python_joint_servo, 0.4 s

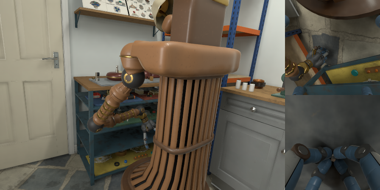R joints 32 1 19 59 0 -60 -40, 330 -540 20, 0 0 -100, 98 -19 0, 12, tips 0 -15 177, 16 0 177, 1 17 177, -15 -1 177. L joints 31 40 -107 111 58 -74 1, 321 -174 404, -29 -40 -87, -19 92 -36, 195, tips 0 110 179, 110 0 179, 0 -110 179, -110 0 179. Torso joints 13. Base. Camera -690 767 1123, 77 -59 -24, -60 -80 6
right.servo_j([0.559, 0.022, 0.330, 1.031, -0.006, -1.049, -0.693])
right.gripper.move(0.012)
right.move_thumb(0.000, -0.015, 0.177)
right.move_index(0.016, 0.000, 0.177)
right.move_middle(0.001, 0.017, 0.177)
right.move_ring(-0.015, -0.001, 0.177)
left.servo_j([0.537, 0.700, -1.859, 1.938, 1.011, -1.286, 0.016])
left.gripper.move(0.195)
left.move_thumb(0.000, 0.110, 0.179)
left.move_index(0.110, 0.000, 0.179)
left.move_middle(0.000, -0.110, 0.179)
left.move_ring(-0.110, 0.000, 0.179)
torso.move(0.013)
base.move(0.000, 0.000, 0.000)

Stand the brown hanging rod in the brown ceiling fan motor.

right.servo_j([0.555, 0.012, 0.326, 1.042, -0.003, -1.051, -0.701])
right.gripper.move(0.011)
right.move_thumb(0.000, -0.016, 0.178)
right.move_index(0.015, 0.000, 0.177)
right.move_middle(0.000, 0.015, 0.177)
right.move_ring(-0.014, 0.000, 0.177)
left.move_thumb(0.000, 0.109, 0.179)
left.move_index(0.109, 0.000, 0.179)
left.move_middle(0.000, -0.109, 0.179)
left.move_ring(-0.109, 0.000, 0.180)
